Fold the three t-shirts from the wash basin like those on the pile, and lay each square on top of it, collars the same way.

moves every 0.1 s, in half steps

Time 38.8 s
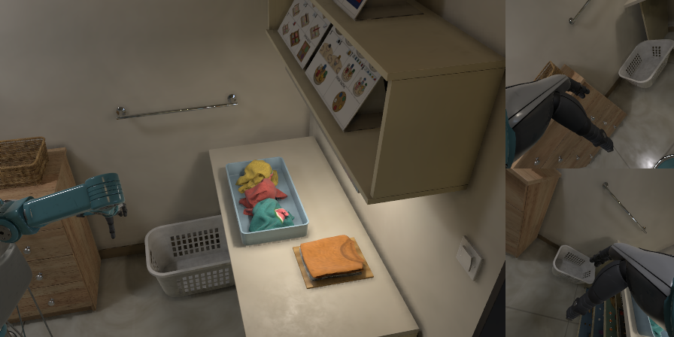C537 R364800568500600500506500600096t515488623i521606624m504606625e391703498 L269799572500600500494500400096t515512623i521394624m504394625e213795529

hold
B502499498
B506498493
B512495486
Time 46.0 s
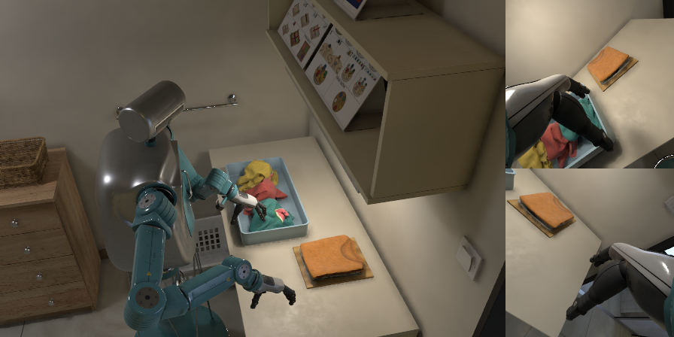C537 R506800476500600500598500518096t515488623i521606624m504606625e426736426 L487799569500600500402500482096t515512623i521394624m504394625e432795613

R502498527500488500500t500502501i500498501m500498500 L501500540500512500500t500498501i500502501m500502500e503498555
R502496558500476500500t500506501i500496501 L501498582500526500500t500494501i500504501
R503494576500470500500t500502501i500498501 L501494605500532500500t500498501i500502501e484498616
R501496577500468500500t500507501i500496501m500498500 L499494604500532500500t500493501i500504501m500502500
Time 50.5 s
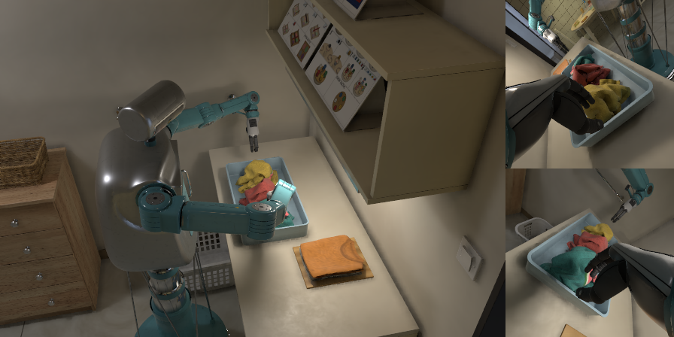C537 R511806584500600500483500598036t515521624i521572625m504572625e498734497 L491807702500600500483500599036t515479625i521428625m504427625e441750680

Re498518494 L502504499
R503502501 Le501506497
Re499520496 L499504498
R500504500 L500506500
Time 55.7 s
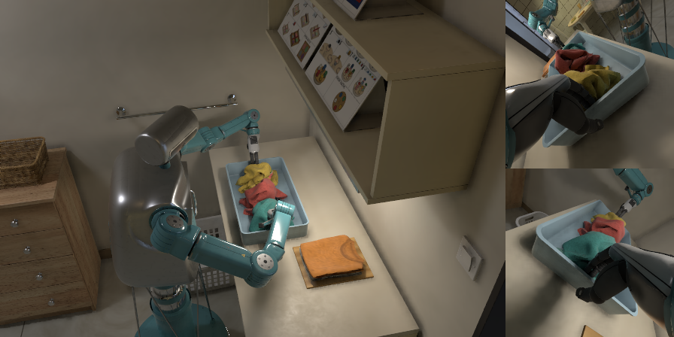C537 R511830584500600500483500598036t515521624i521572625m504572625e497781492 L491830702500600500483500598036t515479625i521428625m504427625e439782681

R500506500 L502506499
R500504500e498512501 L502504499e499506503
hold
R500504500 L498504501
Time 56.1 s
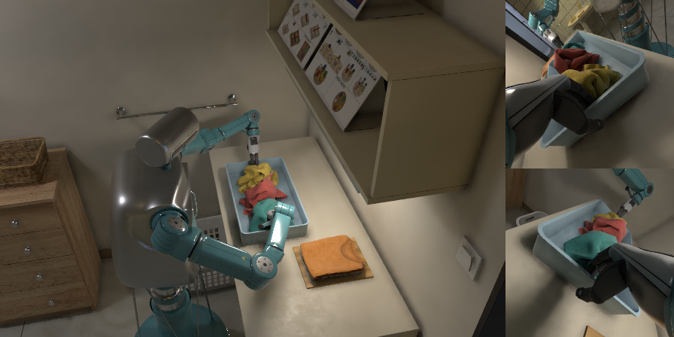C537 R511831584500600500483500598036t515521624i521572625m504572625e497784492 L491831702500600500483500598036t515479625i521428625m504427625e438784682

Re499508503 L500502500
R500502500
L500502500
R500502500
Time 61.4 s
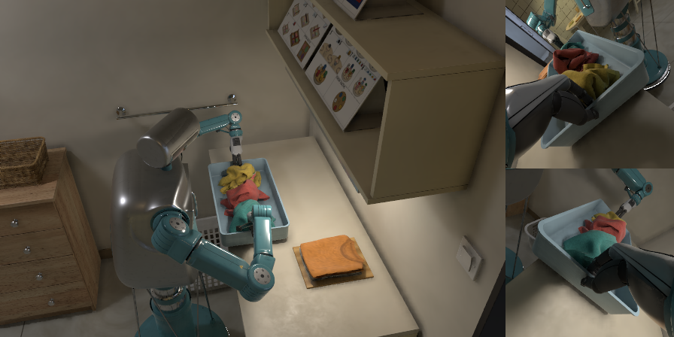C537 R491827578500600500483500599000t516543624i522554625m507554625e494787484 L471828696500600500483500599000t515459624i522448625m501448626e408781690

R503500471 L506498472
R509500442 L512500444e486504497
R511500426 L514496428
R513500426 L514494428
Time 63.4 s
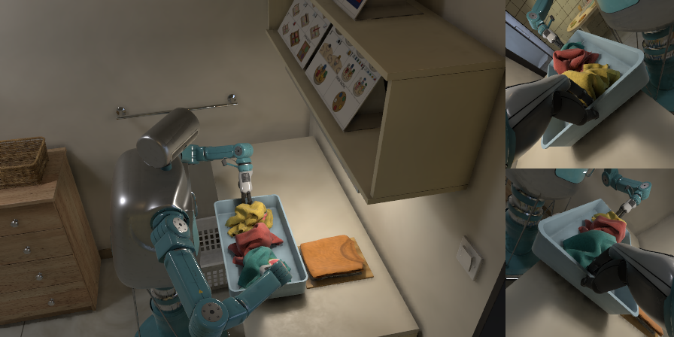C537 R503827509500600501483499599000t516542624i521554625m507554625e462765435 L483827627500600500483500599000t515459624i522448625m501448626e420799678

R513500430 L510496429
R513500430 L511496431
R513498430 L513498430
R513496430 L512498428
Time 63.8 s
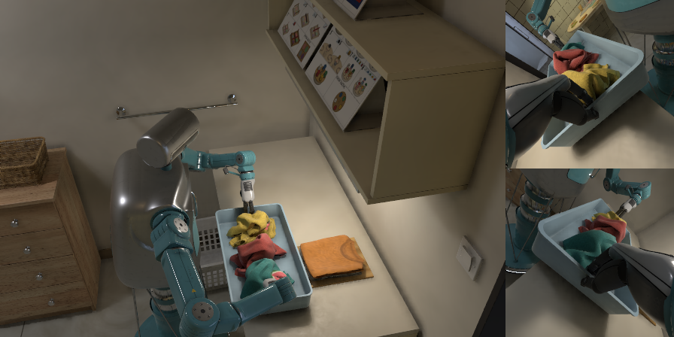C537 R506827493500600501483499598000t516542624i521554625m507554625e457761432 L485827610499600500483500599000t515459624i522448625m501448626e428804671

R513496430 L512498428499500498500
R511498431 L510500429
R510496429 L511500431t506462478i497525487m504514492e536522449
R512496428 L513498430
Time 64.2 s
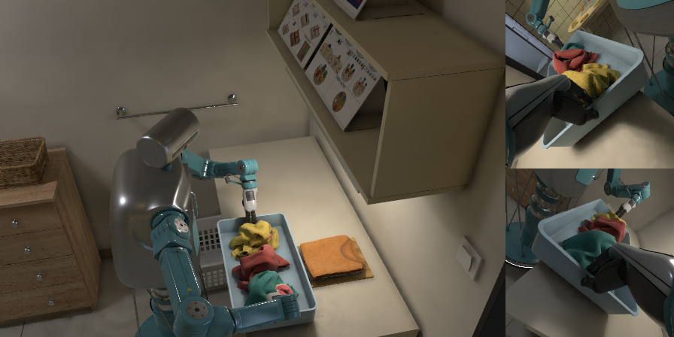C537 R508827478500600501483499598000t516542624i521554625m507554625e454758431 L488827596500600500483500599000t515459624i521448625m502448626e436808662

R512498428 L512496428
R513500430 L510496429
R511500431 L510498433
R507498432 L511500435
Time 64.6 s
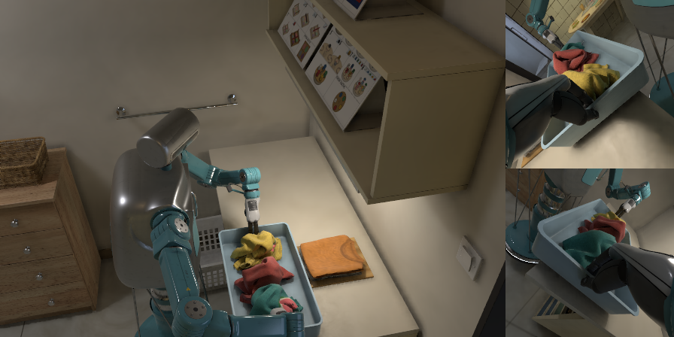C537 R511827463500600501483499598000t516543624i521554625m507554625e453757430 L490827581500600500483500599000t515459624i521448625m503448626e443811651

R507500437 L510500440
R507500443 L508502445
R507502452 L507502454
R505502459497500499500 L507504463
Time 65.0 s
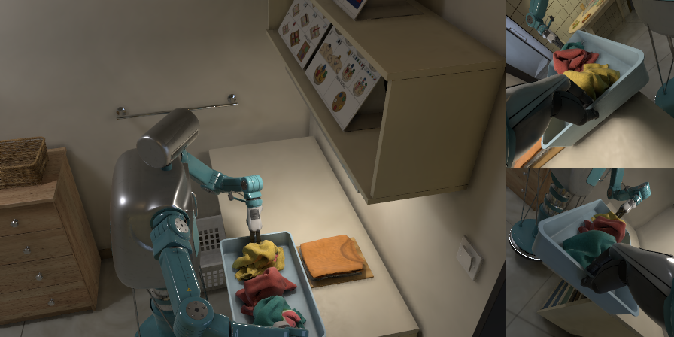C537 R512828452500600501483499598000t516543624i521554625m507554625e454758431 L492828570500600500483500599000t515459624i521448625m503448626e448811643

R505504470 L505504474
R503504481 L502506484
R502506488 L501508493
R500508494 L500510496
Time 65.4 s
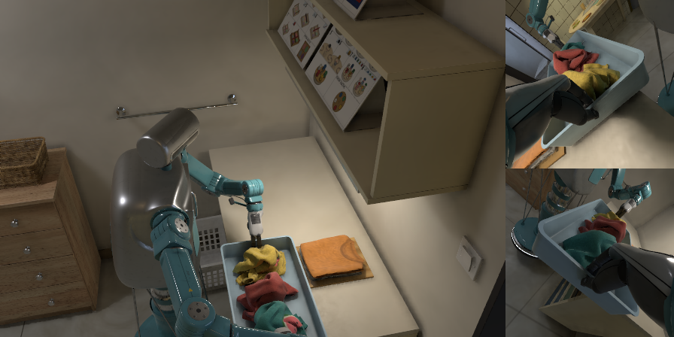C537 R513829448500600500483500599000t516543624i521554625m507554625e454759431 L492830566500600500483500599000t515459624i521448625m503447626e449812639

R499510496 L499510498
R499508498 L499508498
R499504498 L500504500
hold
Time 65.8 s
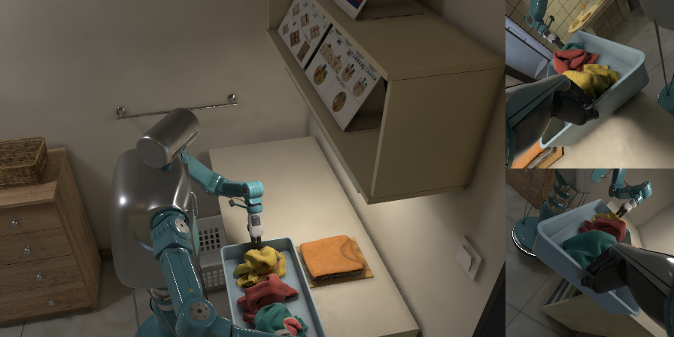C537 R513831448500600500483500599000t516543624i521554625m507554625e455760431 L493831566500600500483500599000t515459624i521448625m503448626e449812639

R500498500
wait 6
L500500500
R499500498 L500502500
R499502498
R500504500
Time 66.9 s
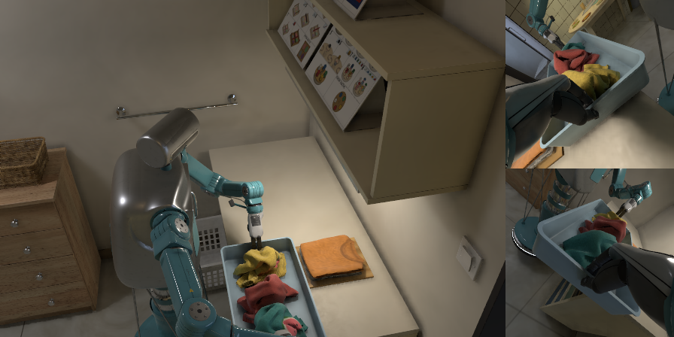C537 R513831448500600500483500599000t516543624i521554625m507554625e455760431 L493831566500600500483501599000t515459624i521448625m503448626e449812639

L500504500
R500502500
hold
hold
R500498500 L500498500500500500500
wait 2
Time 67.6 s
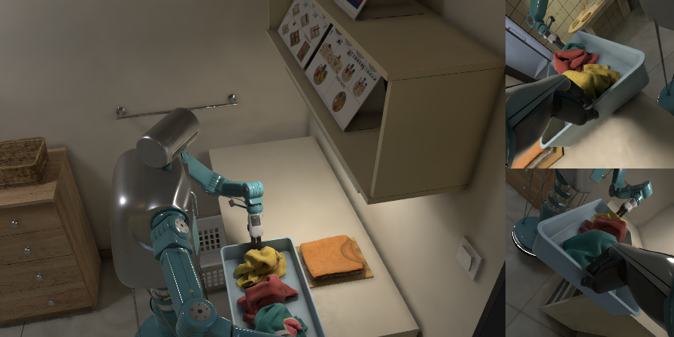C537 R513831448500600500483500599000t516543624i521554625m507554625e455760431 L493831566500600500483500599000t515459624i521448625m503448626e449812639

hold
R500500500t505534480i498476487m498487493 L500500500t505463480
Rt503521489i498487493m498494495 Lt503477489i499513493m501505496
Rt500497498i500506499m499508499 Lt501503498i500491500m500490500
Rt500480501i501518501m499517501 Lt500518500i501482500m500480501
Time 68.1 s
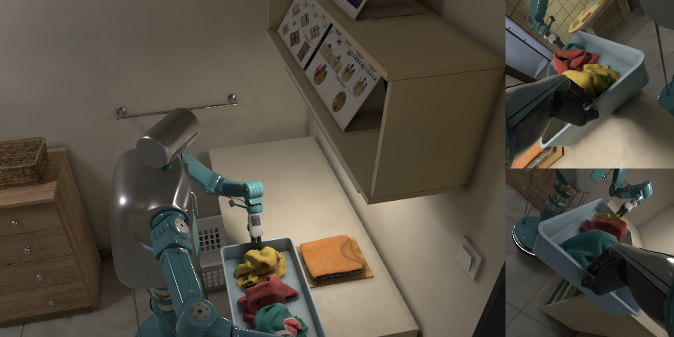C537 R513832448500600500483500599001t515541623i520556624m505558624e455760431 L493832566500600500483500599001t516460623i521445625m503443625e449812639

Rt500476502i502519501m499516501 Lt500521500i500482500m500482500
Rt500480502m499512501 Lt499519501i500485500m501487500
Rt500492500i500505500 Lt500508500i499494500m501496499
Rt500499500m500502500 Lt500501500
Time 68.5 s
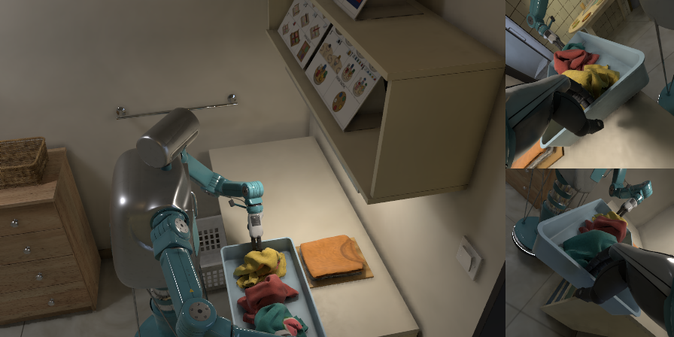C537 R513831448500600500483500599038t515520624i521573626m504573625e455760431 L493831566501600500483501599037t515480624i521428625m504428625e449812639

Rt500501500i500499500
Rt500501500
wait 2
R500478500 L500478500501500502500
R500454500 L500454500e528478506
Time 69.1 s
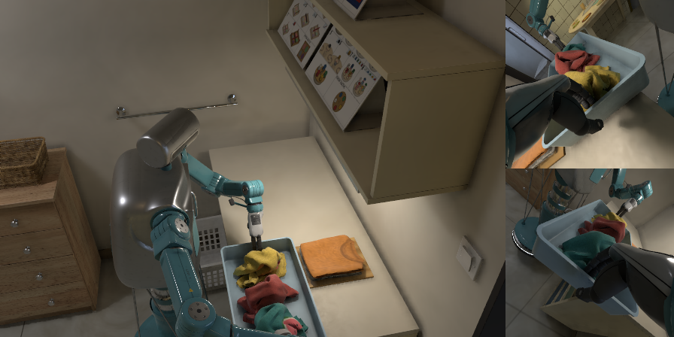C537 R513828448500600500483501599037t515521624i521572626m504573625e455759431 L493828565500600500483500599036t515479624i521428625m504428625e450812639

R500440500 L499440498e538466515
R500442504 L497440499
R502442506 L497440493e538466504
R506444509501502502500t500498500i500502500m500502500 L494446481500502500500t500501500i500499500m500499500e542460502
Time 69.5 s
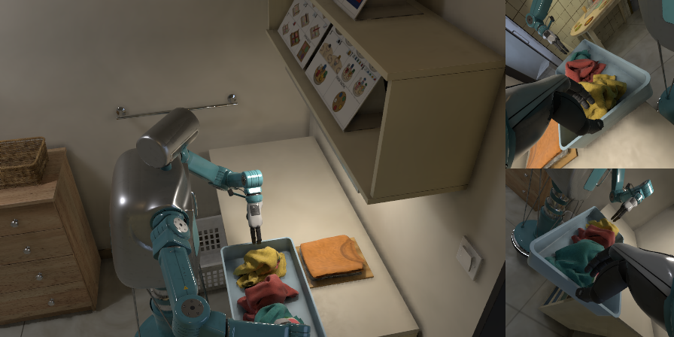C537 R513818449501600499483501599037t515521624i521572626m504573625e452755430 L492817565500600500483500599036t515479624i521428625m504428625e457805641

R510450515501514502500 L490462465500514500500e546454497
R517456521502524499500t500498500i500502500m500502500 L485476448500528500500m500499500e545460478
R524460527502530499500t500497500i500503500m500503500 L484490433500534500500
R529462529500532500500t500498500m500502500 L480496424500536500500t500501500i500499500m500499500
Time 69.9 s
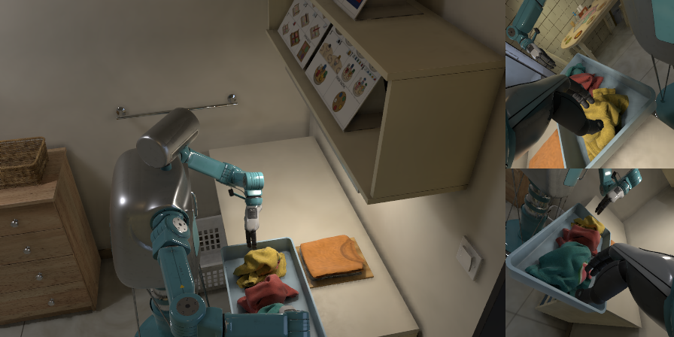C537 R517807453500600500500500600042t515518624i522575626m504576626e451753430 L489812553500600500502500600038t515479624i521427625m504427625e466797636

R531466533500534500500t500495500i500505500m500504500 L480500424498536501500
R529468534500532500500t500498500i500502500m500501500 L482504428498534501500
R529470534502528499500t500496500i500504500m500504500 L483516436500528500500e520478453
R528476532502526499500t500498500i500501500m500502500 L486526443499522498500e521468472
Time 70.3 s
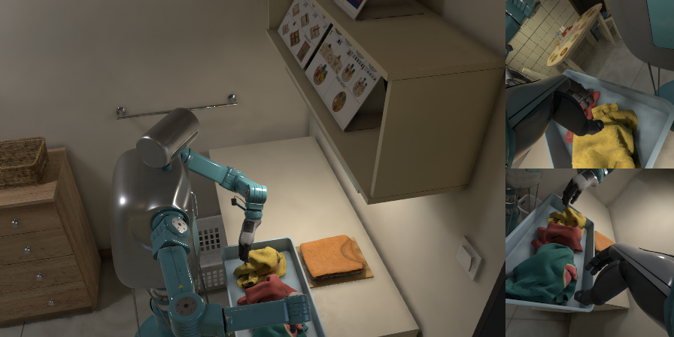C537 R523800460500600500522500598049t515515625i522579626m504579626e451752430 L485814538500600501525499597039t515480624i521426625m504426625e471794623

R529478529500524500500t500496500i500504500m500504500 L489534451499520498500e520466479
R529480529500524500500t500498500i500502500m500501500 L491538456498520501500e517470478
R529482529499524498500t500496500i500504500m500504500 L489538457498518501500e516472474
R526482528499522498500 L491536461498516501500e513472473
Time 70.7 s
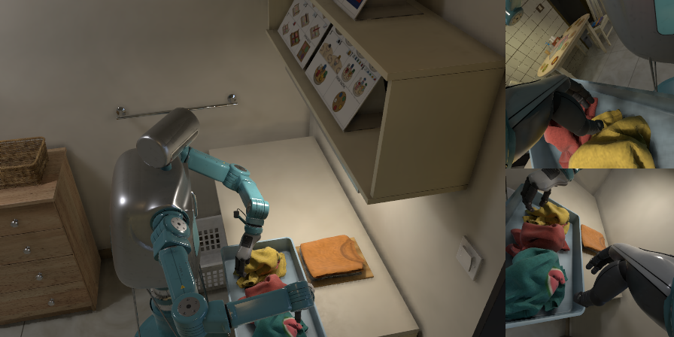C537 R528797466500600499537501593055t515512625i522582626m504582626e453753430 L483821530500600500537500593039t515480624i521426625m504426625e475787618

R516486517502514499500 L492522475500510500500
hold
L500502500
R500502500
hold
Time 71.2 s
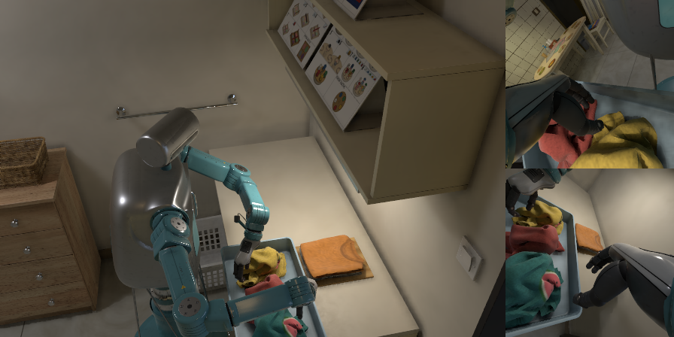C537 R530795468500600500543500590059t515510625i522584626m504584626e454753431 L482824527500600500541500591039t515480624i521426625m504426625e476785615

hold
L501518504e503496507
L502538506e504494511
L505548507e504494511
